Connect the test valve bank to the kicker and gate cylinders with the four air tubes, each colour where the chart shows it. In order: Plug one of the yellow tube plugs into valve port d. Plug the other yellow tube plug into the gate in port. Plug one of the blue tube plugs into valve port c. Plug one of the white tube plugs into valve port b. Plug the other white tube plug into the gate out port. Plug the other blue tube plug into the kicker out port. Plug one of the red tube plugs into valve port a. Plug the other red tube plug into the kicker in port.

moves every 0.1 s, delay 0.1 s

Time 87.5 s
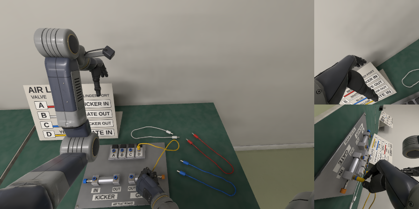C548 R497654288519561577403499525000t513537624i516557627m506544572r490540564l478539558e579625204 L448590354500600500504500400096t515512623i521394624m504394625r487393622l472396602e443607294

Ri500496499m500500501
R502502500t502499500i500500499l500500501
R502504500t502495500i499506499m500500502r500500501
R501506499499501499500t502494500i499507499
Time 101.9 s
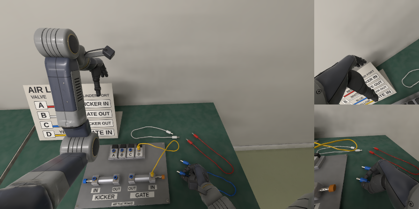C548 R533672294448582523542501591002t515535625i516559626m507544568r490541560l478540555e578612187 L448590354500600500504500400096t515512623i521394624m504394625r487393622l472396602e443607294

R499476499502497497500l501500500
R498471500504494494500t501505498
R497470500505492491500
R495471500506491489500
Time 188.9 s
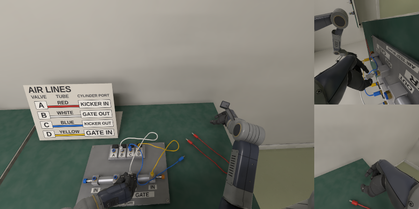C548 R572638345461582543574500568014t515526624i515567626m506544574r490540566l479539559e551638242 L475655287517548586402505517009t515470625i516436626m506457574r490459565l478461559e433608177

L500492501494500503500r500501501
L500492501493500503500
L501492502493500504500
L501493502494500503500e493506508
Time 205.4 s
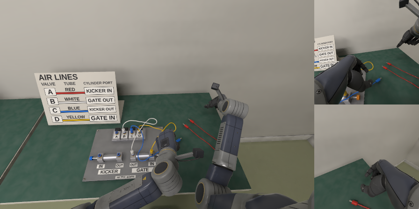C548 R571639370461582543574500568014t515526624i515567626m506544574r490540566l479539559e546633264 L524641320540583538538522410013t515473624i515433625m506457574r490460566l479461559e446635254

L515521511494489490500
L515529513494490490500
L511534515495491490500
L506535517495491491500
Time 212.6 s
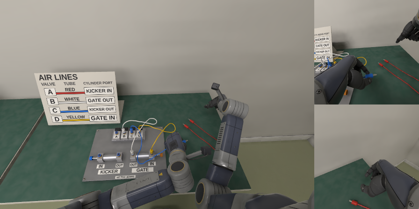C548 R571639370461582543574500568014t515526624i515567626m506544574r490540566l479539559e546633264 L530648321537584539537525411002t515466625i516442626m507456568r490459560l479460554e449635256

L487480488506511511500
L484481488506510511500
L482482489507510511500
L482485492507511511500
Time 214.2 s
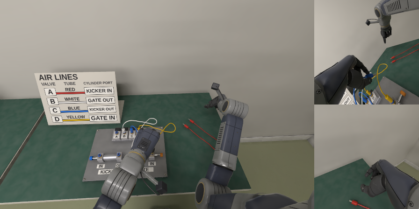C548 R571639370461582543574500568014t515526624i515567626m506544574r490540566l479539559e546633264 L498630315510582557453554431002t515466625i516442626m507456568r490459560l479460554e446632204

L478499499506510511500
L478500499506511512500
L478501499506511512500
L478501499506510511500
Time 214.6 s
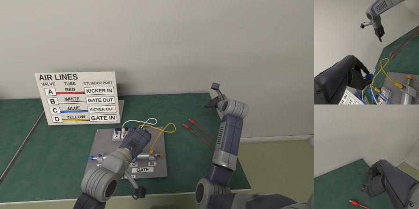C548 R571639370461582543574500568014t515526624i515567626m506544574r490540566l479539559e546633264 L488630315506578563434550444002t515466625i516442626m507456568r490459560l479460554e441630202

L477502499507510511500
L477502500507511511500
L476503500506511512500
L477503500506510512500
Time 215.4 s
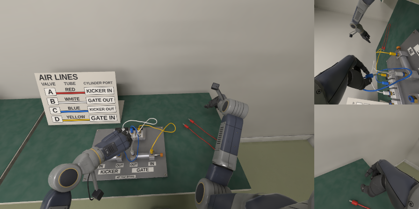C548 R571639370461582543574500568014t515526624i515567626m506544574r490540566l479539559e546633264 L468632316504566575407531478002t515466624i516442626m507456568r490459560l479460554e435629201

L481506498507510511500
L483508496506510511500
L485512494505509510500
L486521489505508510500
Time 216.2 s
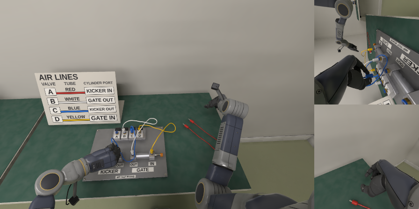C548 R571638370461582543574500568014t515526624i515567626m506544574r490540566l479539559e546633265 L458648311508554584400506505002t515466624i516442626m507456568r490459560l479460554e432625197

L501513499501502502500
L500507499
hold
hold
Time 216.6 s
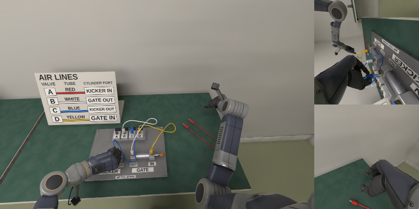C548 R571639370461582543574500568014t515526624i515567626m506544574r490540566l479539559e546633264 L457652311508554584400504507002t515466624i516442626m507456568r490459560l479460554e432625196

hold
L501500499497500500500
L502501500495500499500
L502501500494500498500
L501501500494500498500
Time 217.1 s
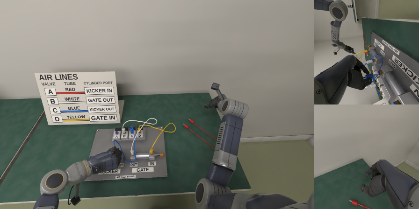C548 R571639370461582543574500568014t515526624i515567626m506544574r490540566l479539559e546633264 L458652311509558581400506507002t515466624i516442626m507456568r490459560l479460554e432627198

L501501500
hold
hold
hold
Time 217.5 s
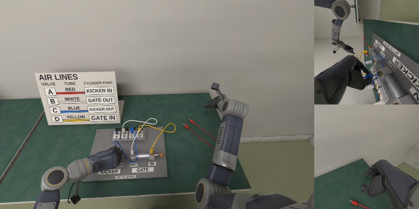C548 R571639370461582543574500568014t515526624i515567626m506544574r490540566l479539559e546633264 L458653311510561579400507507002t515466624i516442626m507456568r490459560l479460554e432627200

hold
hold
L501500499
hold
Lt502493499m500500501
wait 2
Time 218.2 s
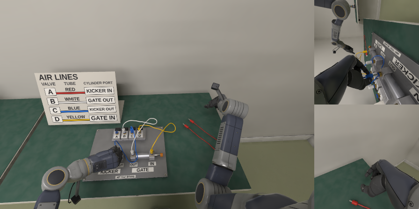C548 R571639370461582543574500568014t515526624i515567626m506544574r490540566l479539559e546633264 L458653311510561579400507507002t515466625i516442626m507456568r490459560l479460554e432627200

hold
hold
L500500498502500500500
L499501498504500500500
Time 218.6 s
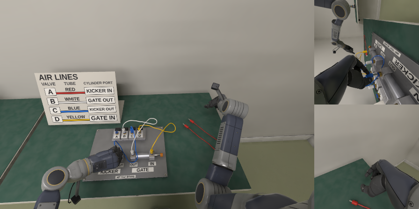C548 R571639370461582543574500568014t515526624i515567626m506544574r490540566l479539559e546633264 L458653311510561579400507507002t516466625i516442626m507456568r490459560l479460554e432627199

hold
hold
L501501499t500493498
L501502499
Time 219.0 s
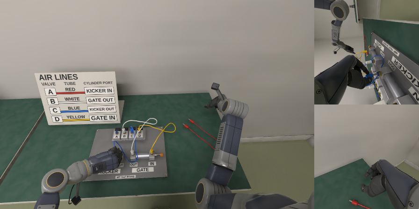C548 R571639370461582543574500568014t515526624i515567626m506544574r490540566l479539559e546633264 L458653311510558581400507507002t516466625i516442626m507456568r490459560l479460554e432626198

L500502499
L500503499
L500504499
L500499499
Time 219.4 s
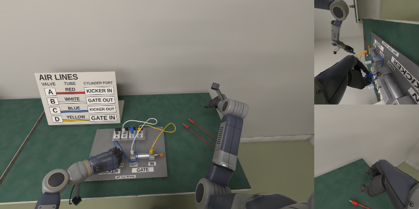C548 R571639370461582543574500568014t515526624i515567626m506544574r490540566l479539559e546633265 L458654311510558581401507507001t514465625i516442626m507456568r490459560l479460554e432626198

hold
hold
hold
hold
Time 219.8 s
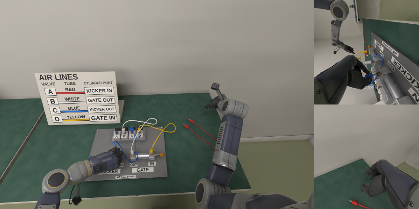C548 R571639370461582543574500568014t515526624i515567626m506544574r490540566l479539559e546633264 L458654311510558581400507507001t514466625i516442626m507456568r490459560l479460554e432626198

hold
L499499499
hold
L499498499
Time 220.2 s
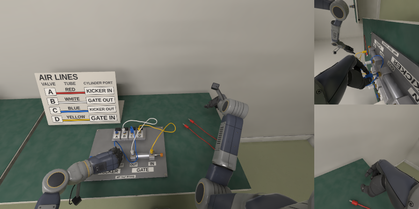C548 R571639370461582543574500568014t515526624i515567626m506544574r490540566l479539559e546633264 L458654311510558581400507507001t514466625i516442626m507456568r490459560l479460554e432626198

L499498499
hold
hold
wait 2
L499500499
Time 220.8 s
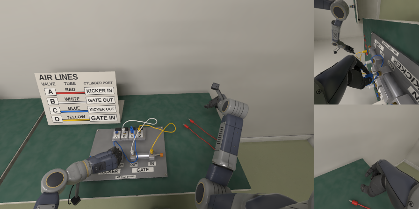C548 R571639370461582543574500568014t515526624i515567626m506544574r490540566l479539559e546633264 L458654311510558581400507507001t515466625i516442626m507456568r490459560l479460554e432627198

hold
hold
L500501499
L500502499
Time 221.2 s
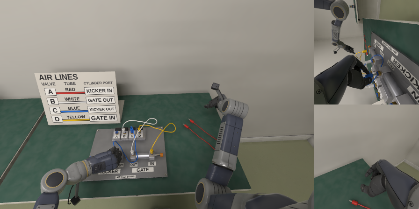C548 R571639370461582543574500568014t515526624i515567626m506544574r490540566l479539559e546633264 L457654311510558581400507507001t515466625i516442626m507456568r490459560l479460554e432627198

L500503499
hold
L500502499
L500502499
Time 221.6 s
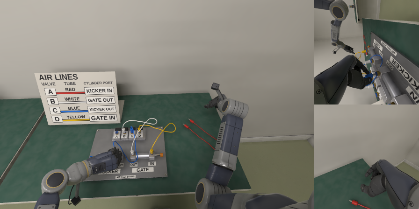C548 R571639370461582543574500568014t515526624i515567626m506544574r490540566l479539559e546633264 L457655311510558581400507507001t515466625i516442626m507456568r490459560l479460554e432627198

L500503499
L500503499
hold
L500499500
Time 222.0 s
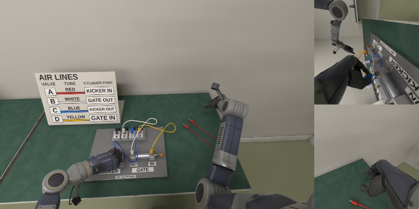C548 R571639370461582543574500568014t515526624i515567626m506544574r490540566l479539559e546633265 L457655311510558581401507507001t514465625i516442626m507456568r490459560l479460554e432627198

Lt503494498
hold
hold
hold
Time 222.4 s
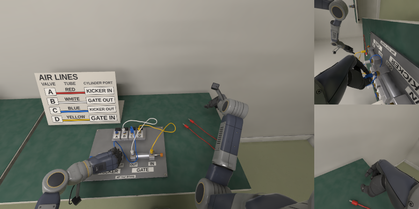C548 R571639370461582543574500568014t515526624i515567626m506544574r490540566l479539559e546633264 L458655311510558581400507507002t515466625i516442626m507456568r490459560l479460554e432627198

hold
Lt501497499i500503499
Lt499500500i500501500
Lt500501500i500498500
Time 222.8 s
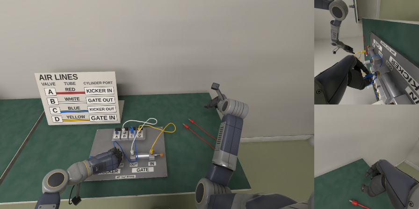C548 R571639370461582543574500568014t515526624i515567626m506544574r490540566l479539559e546633264 L458655311510558581400507507002t515466625i516441626m507456569r490459560l479460554e432627198

Lt500503500i500497500
Lt501504500i500496500
Li499496500
Lm500500502r500500502l500500502
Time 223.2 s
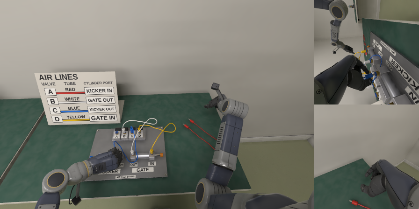C548 R571639370461582543574500568014t515526624i515567626m506544574r490540566l479539559e546633264 L457655311510558581400507507008t515470625i516437626m507456569r490459560l479460554e432627198

Lm500501503r500501503
Lm500501503r500502503l500500503
Lm500500502r500501503
L500498498t500499500m500500502l500500502
L500496498499500501500
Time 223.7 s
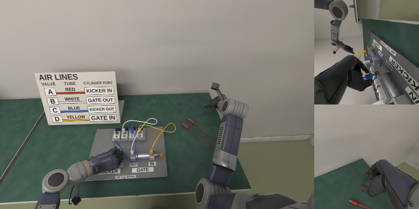C548 R571639370461582543574500568014t515526624i515567626m506544574r490540566l479539559e546633264 L457655311510558581400507507009t515471625i515436626m507457572r490461564l479460558e432627198

L500494499499500503500m499499502r500499501
L501493500499501503500l500501501
L501493501499501503500r500500501
L501493501499500503500
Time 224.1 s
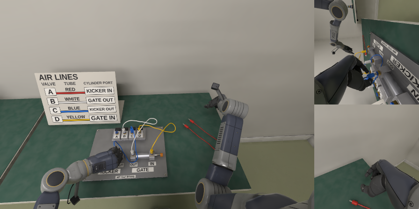C548 R571639370461582543574500568014t515526624i515567626m506544574r490540566l479539559e546633264 L457653311508560580400503508009t515470625i515436626m506456574r490460565l479461559e432627200

L501493501499500502500
L501494501499500502500
L501496501
hold
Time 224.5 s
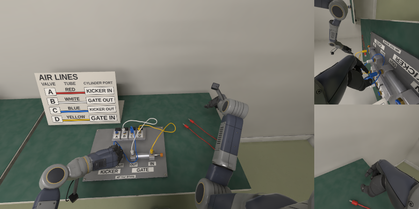C548 R571639370461582543574500568014t515526624i515567626m506544574r490540566l479539559e546633264 L458650312506561579400500508009t515470625i515436626m506456574r490460566l478461559e432628201

hold
hold
Lt500494500i501507500
hold
L501500499t500494500i501507500
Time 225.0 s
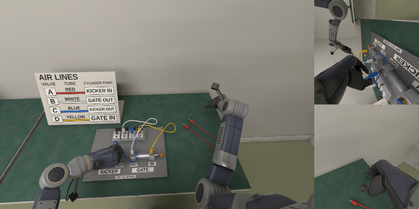C548 R571639370461582543574500568014t515526624i515567626m506544574r490540566l479539559e546633264 L458650312506561579400500508002t515466625i516441626m506456574r490460566l478461559e432628201

Lt500497499i501505499
L500500499t500492497i501510497m500500498r500499499l500500499
Lt500498500i500501500m501500500r500499500l501500500
L500500499t500501500i500501500
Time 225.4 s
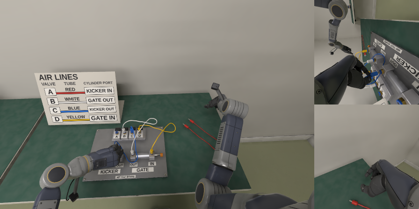C548 R571639370461582543574500568014t515526624i515567626m506544574r490540566l479539559e546633264 L458650312506562579400500508000t515462624i516446625m506456573r490459565l479461559e432628201

L500501499t500496499i501505498m500501500r500500499
L500502499m500500497r500500497l500500498
L500503499i501504499
L500504499m500500497r500500497l500500497
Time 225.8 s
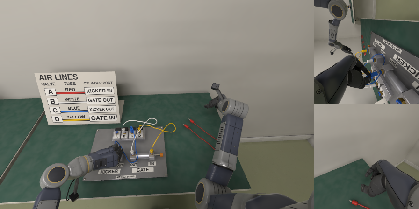C548 R571639370461582543574500568014t515526624i515567626m506544574r490540566l479539559e546633265 L458651312506561579400500508000t515462624i516446625m506456571r490459563l479461558e432628201

L500505499m500500497
L500505499r500499498l500499498
L500505499
L499505498t500497499
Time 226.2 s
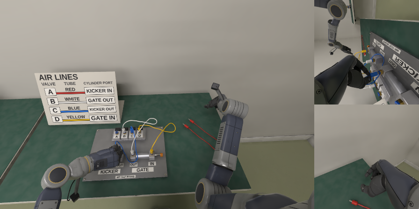C548 R571639370461582543574500568014t515526624i515567626m506544574r490540566l479539559e546633265 L458652312506561579400500508000t515462624i517446626m506456569r490459561l479460555e432628201

L499506498t500498500i500503499
L499507499t501499500i500502499m500500501r499501501l500500501
L499508499m500500502
L498508499r500501502l500501502
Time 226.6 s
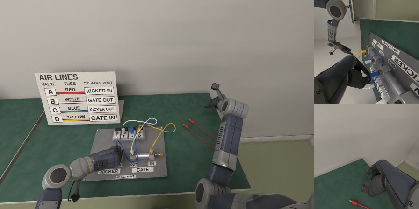C548 R571639370461582543574500568014t515526624i515567626m506544574r490540566l479539559e546633265 L458653312506561579400500508000t513462624i516445625m506456570r490459562l478460556e432628201

L498508499m500500502r500500502
L498507499i501504499
L499507499t503497499
L498508499i501505499m500500499r500500499
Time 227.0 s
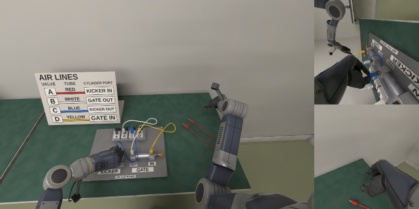C548 R571639370461582543574500568014t515526624i515567626m506544574r490540566l479539559e546633265 L458654312506561579400500508000t512462624i516445626m506456571r490459563l478461557e432628201

L498509499l501499499
L498510499
L498512499498500501500m500500499
L499500500500500500500
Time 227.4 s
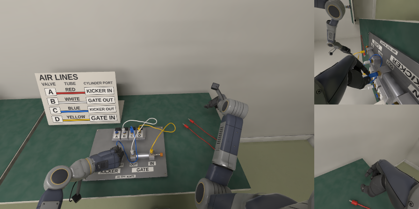C548 R571639370461582543574500568014t515526624i515567626m506544574r490540566l479539559e546633265 L458655312506561579400500508000t509463623i516443626m506456570r490459562l479460556e432628201

L499496501500500500500t506497500
hold
L499500499
hold
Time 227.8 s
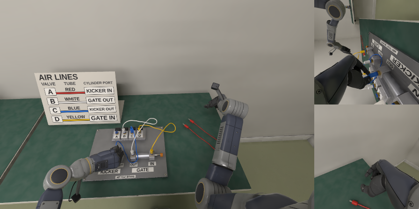C548 R571638370461582543574500568014t515526624i515567626m506544574r490540566l479539559e546633265 L458654312507561579400500508000t513463624i516443626m506456570r490459562l479460556e432628200

hold
L498501499499500501500
L498502499t502499500i500503499m500500501r500500501l500500501
L499504499t503503500i500498499m500500503r500500502l500500502
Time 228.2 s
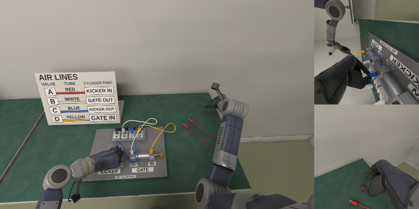C548 R571639370461582543574500568014t515526624i515567626m506544574r490540566l479539559e546633265 L458654312506561579400500508000t512463624i516443626m506456570r490459562l479460556e432628201

L499506498t503506500i500495499m500500504l500501503
L499507498i499495499m500500502r500500502
L500504498t503504500i499496499m500500502r500500502
Lt500502500
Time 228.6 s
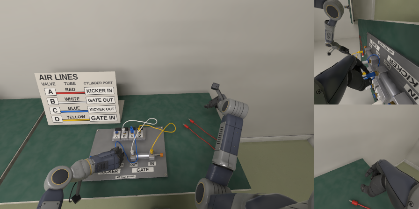C548 R571639370461582543574500568014t515526624i515567626m506544574r490540566l479539559e546633264 L458657311506562578400500508007t515469624i515438625m507456573r490460565l479461559e432627200

Lt500501500i500499500
Lt500499500
hold
Lt500496500i500503500
Lt500496500i500504500
L500500499i500504500
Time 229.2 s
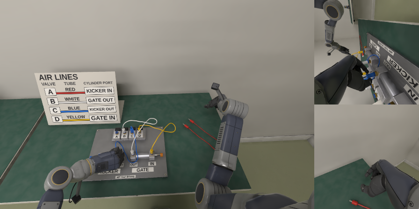C548 R571639370461582543574500568014t515526624i515567626m506544574r490540566l479539559e546633264 L458657311506562578400500508005t515468624i515438625m507456574r490460566l479461559e432627200

Lt500496500i501504500
Lt500498499i500502499
Lt500493498i501507498m500500498r500500498l500500499
Lt501488496i502512496m500500497r500500497l501500497
Lt501487496i502513496m500500497
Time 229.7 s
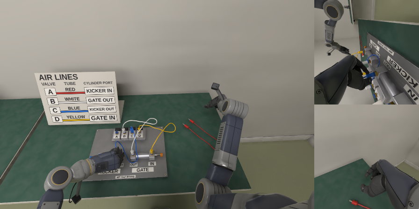C548 R571639370461582543574500568014t515526624i515567626m506544574r490540566l479539559e546633264 L458657311506562579400500508002t515465624i516441625m507456573r490460564l479461558e432627200

Lt501486495i502513495m500500497r500500497l501499497
Lm500500497r500500497
Lm500500497l500500498
Lm500500497r500500497l500500498
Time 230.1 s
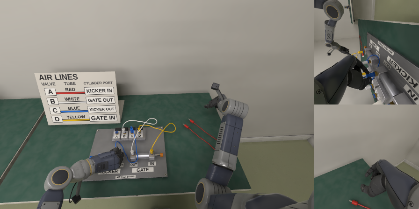C548 R571639370461582543574500568014t515526624i515567626m506544574r490540566l479539559e546633264 L458657311506562578400500508001t515465624i516441625m507456568r490460560l479460554e432627200

hold
Lt502487496m500500497r500499497l500499498
hold
L500499499m500500497l500499498
L500498499m500500497r500499498
hold
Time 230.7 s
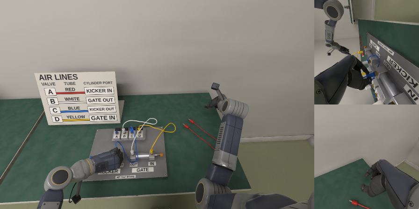C548 R571639370461582543574500568014t515526624i515567626m506544574r490540566l479539559e546633264 L458657311506562578400500508001t516465624i516441625m507456564r490459557l478459552e432627200

L500497499
Lm500499499r499498499l500499499
L500497500
hold
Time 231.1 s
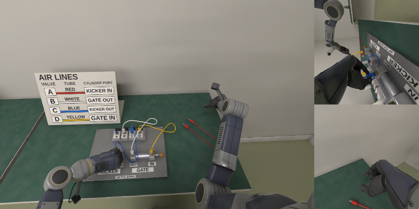C548 R571639370461582543574500568014t515526624i515567626m506544574r490540566l479539559e546633264 L458656311506562578400500508002t517465624i516442625m507455563r490457555l478458551e432628200

hold
hold
L500499498t500493498i501507498
L500500498t499500500i500500501
L500500497t500501500i500498500
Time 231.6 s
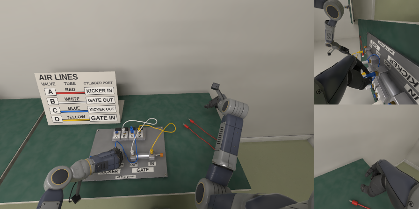C548 R571639370461582543574500568014t515526624i515567626m506544574r490540566l479539559e546633264 L458656311506562579400500508003t517465624i516441626m507455562r490457555l478458550e432627200

L500499495t500503500i500498500
L500496489t500504500i499497499
L499493484t500504500i499497500m500500501r500501501l500501501
L499491484t499504500i499497500m500501505r500502504l500502504
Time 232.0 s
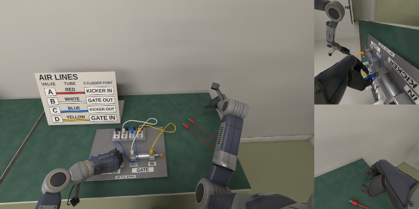C548 R571639370461582543574500568014t515526624i515567626m506544574r490540566l479539559e546633264 L458655307506562579400500508008t516469624i515437625m507455563r490457556l478458551e431625196

L499489486i500497500m500501504r501503505l501502506
L499486490m499501507r500502506l501501503
L500483492500499500500m499500504l500500502
L500481494m499499504l500500502
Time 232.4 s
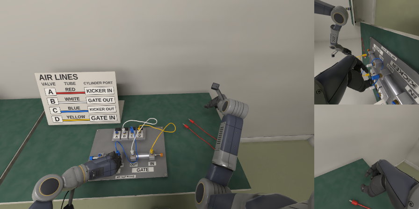C548 R571639370461582543574500568014t515526624i515567626m506544574r490540566l479539559e546633265 L457649303506562579400500507011t516472624i515434625m506456570r490460562l478460555e430622192

L500481496500499500500m500500502r500500502
L500488497m500500502r500500502
L500495498m500500502r500500502l500500502
L500499499m500500502r500500502
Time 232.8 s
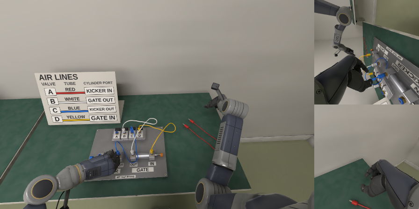C548 R571639370461582543574500568014t515526624i515567626m506544574r490540566l479539559e546633265 L457643302505562579400500506012t516472624i515434625m506456572r490460564l478460558e431622191

Lm500500502
R499500499 L500499498t500505500i500495500l501501501
R496501496 L496495493t500514500i500487500m500500501
R491503493 L491491486500499500500t500519500i500482500
R486507490 L485486478500498500500
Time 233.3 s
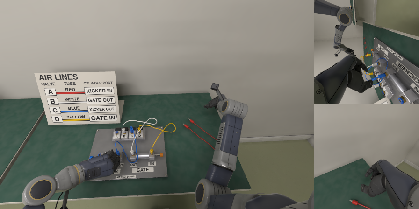C548 R570639369461582543574500568014t515526624i515567626m506544574r490540566l479539559e546634262 L456642300505562578400500506025t516480624i515425625m506456574r490460566l479461560e431619188

R482510488501500501500 L479483473500497500500
R481512488 L475482473500497500500e507478476
R482513489 L474483474500497500500
R483514490501500501500 L473484476500497500500
